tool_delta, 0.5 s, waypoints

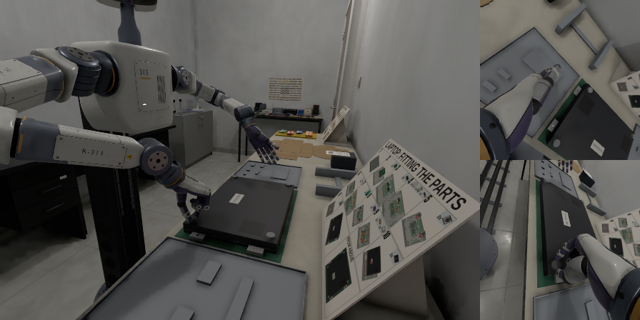R -122 344 572, -1 100 1, 75 0 66, 5, tips 8 32 124, 21 61 126, 6 44 70, -10 41 63, -21 40 57. L 105 270 966, 1 50 -86, -70 -61 -37, 30, tips 56 -104 74, 27 -143 97, 4 -154 102, -18 -145 97, -40 -123 85. Base. Camera 380, 1 30 95, 100 -3 0

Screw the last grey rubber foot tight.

R500500500500500500506t507494500i493505500m500500500r500500499l500500500 L500500500500500500499t501500500i500500500m500501501r500500500l500500500 B500500500
